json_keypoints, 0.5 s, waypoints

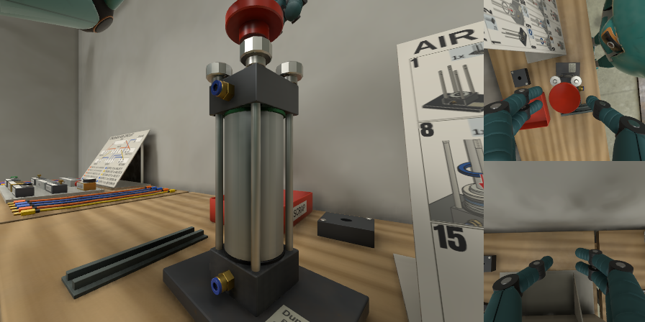R 575 -278 265, 34 0 -94, 1 -100 1, 33, tips 0 -26 145, 12 24 146, -12 24 146. L 317 137 283, 3 -15 -99, -96 27 -7, 65, tips 0 41 145, 12 -40 146, -12 -41 146. Base. Head 34 0. Camera 169 51 129, 82 57 0, 57 -82 0
{"right": {"points": [533.9, -277.3, 377.5, 574.4, -251.4, 264.4, 574.7, -304.1, 264.8], "thumb": [0.0, -25.7, 145.4], "index": [11.5, 24.2, 146.5], "middle": [-11.5, 24.1, 146.4]}, "left": {"points": [313.6, 155.8, 401.3, 276.7, 148.6, 279.7, 358.3, 126.0, 286.0], "thumb": [0.0, 41.4, 145.1], "index": [11.5, -40.5, 146.4], "middle": [-11.5, -40.8, 146.5]}, "base": [0.0, 0.0, 0.000], "head": [0.601, 0.000]}

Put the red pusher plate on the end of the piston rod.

{"right": {"points": [533.9, -277.3, 377.5, 574.4, -251.3, 264.4, 574.7, -304.2, 264.7], "thumb": [0.0, -25.8, 145.0], "index": [11.5, 24.4, 146.3], "middle": [-11.5, 24.5, 146.5]}, "left": {"points": [331.3, 171.7, 437.4, 294.0, 163.3, 315.8, 377.2, 143.1, 322.0], "thumb": [0.0, 41.7, 145.1], "index": [11.5, -40.9, 146.4], "middle": [-11.5, -41.2, 146.5]}, "base": [0.0, 0.1, 0.000]}
